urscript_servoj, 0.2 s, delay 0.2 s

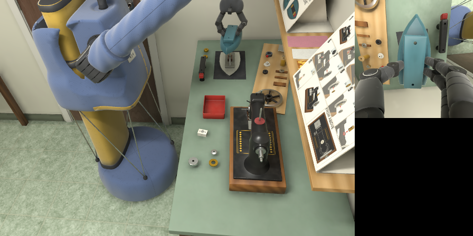R joints 130 3 -103 103 -70 36 16, 600 202 1002, 0 0 -100, -100 8 0, 47, tips 0 -35 176, 15 34 178, -15 34 178. Torso joints 479. Base. Camera 702 -1211 1801, -21 68 -70, 97 21 -9
servoj([2.2647, 0.0488, -1.7933, 1.7900, -1.2207, 0.6313, 0.2877])
rq_move(177)
set_thumb([0.000, -0.035, 0.176])
set_index([0.015, 0.034, 0.178])
set_middle([-0.015, 0.034, 0.178])
set_torso([0.479])
set_base([0.000, 0.000, 0.0000])

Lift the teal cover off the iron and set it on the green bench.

servoj([2.2965, 0.1986, -1.8449, 1.9150, -1.2055, 0.6265, 0.6271])
rq_move(202)
set_thumb([0.000, -0.020, 0.172])
set_index([0.015, 0.022, 0.175])
set_middle([-0.015, 0.022, 0.175])
set_base([0.000, 0.000, 0.0001])
